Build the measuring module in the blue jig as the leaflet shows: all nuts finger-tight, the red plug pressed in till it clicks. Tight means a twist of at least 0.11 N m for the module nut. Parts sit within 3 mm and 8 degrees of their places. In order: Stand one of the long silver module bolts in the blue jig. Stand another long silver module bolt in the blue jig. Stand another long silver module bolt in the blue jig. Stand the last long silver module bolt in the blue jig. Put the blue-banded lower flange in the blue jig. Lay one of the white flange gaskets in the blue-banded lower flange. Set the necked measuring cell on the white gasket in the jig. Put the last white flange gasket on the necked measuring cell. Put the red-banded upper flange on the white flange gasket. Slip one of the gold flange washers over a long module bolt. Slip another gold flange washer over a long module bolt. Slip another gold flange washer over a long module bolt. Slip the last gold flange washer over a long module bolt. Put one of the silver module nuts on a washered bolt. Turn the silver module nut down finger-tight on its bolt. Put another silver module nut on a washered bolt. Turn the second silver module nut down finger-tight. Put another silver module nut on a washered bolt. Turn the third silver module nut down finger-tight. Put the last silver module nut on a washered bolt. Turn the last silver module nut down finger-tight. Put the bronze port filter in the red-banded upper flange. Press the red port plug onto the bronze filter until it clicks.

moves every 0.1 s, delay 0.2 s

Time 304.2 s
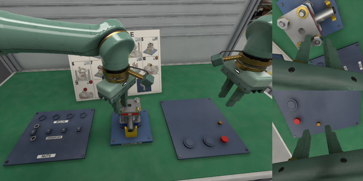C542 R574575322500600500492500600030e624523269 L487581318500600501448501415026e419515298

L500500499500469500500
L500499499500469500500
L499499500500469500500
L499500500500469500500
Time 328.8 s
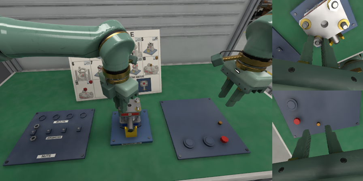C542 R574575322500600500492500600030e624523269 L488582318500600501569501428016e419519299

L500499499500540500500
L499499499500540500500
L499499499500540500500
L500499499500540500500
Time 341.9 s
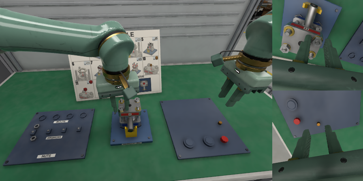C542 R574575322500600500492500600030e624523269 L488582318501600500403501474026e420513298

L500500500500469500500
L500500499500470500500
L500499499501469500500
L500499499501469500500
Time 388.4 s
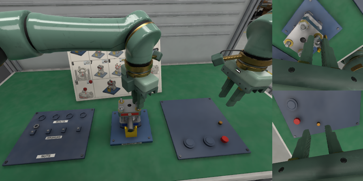C542 R574575321500600500492500600030e624523269 L502578319500600501557501418016e432519302

L499501500
L500501499
L500501499
L500501499
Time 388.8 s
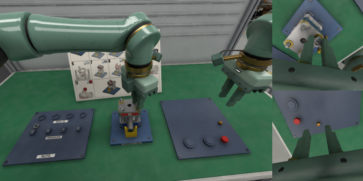C542 R574575321500600500492500600030e624523269 L502579319500600501557501418016e432520302

L499501499
L499501499
L500501499
L500501500
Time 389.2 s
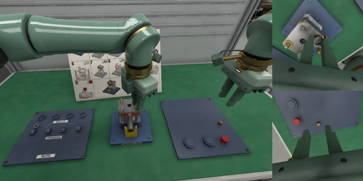C542 R574575321500600500492500600030e624523269 L502580319500600501557501418016e432520302

L500502500
hold
L500501500
L500501500
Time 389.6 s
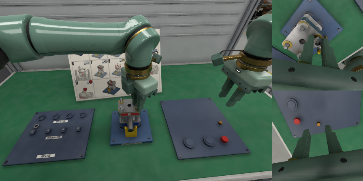C542 R574575321500600500492500600030e624523269 L502580319500600501557501418016e432520302

hold
L499501501500500500500
hold
L500500500
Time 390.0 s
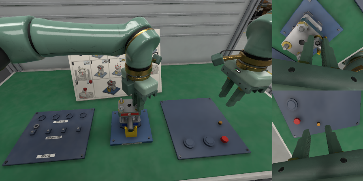C542 R574575321500600500492500600030e624523269 L502581319500600501557501418016e432521302

hold
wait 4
L499500500500500500504
hold
hold
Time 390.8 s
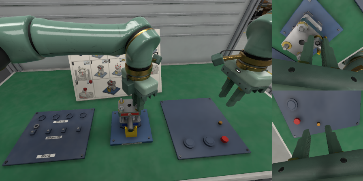C542 R574575321500600500492500600030e624523269 L502581319500600501557501418016e432521302

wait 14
L500500500500503500500
L500500500500509500500
L499500500500513500500
L499500500500515500500
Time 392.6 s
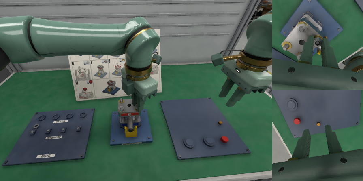C542 R574575321500600500492500600030e624523269 L502581319500600500556500417016e432521302

L499500500500515500500
L500500500500516501500
L500500500500516501500
L499500500500516500500
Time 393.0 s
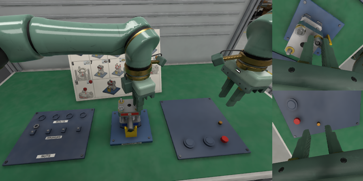C542 R574575321500600500492500600030e624523269 L502581319500600500537500407016e432520302

L499500500500515500500
L499500501500515500500
L500500500501516500500
L499500500501516500500
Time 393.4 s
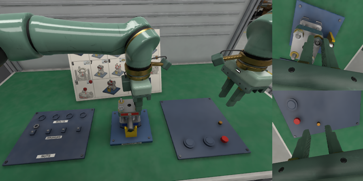C542 R574575321500600500492500600030e624523269 L502581319500600500515500401016e432519302

L499500501500515500500
L499500501500515500500
L500500500501516500500
L500500500501516500500
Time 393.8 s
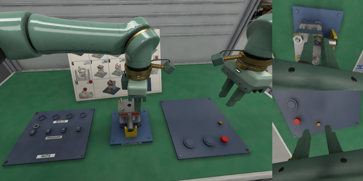C542 R574575321500600500492500600030e624523269 L502581319501600500492500400016e432518302

L500500501500515500500
L499500501500515500500
L499500500501513500500
L499500500501507500500
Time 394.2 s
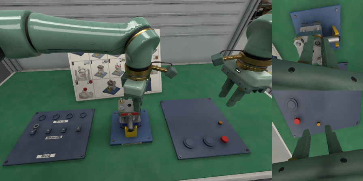C542 R574575321500600500492500600030e624523269 L502581319501600500469500405016e432518301

hold
hold
L500500501500505501500
L500500501500517501500
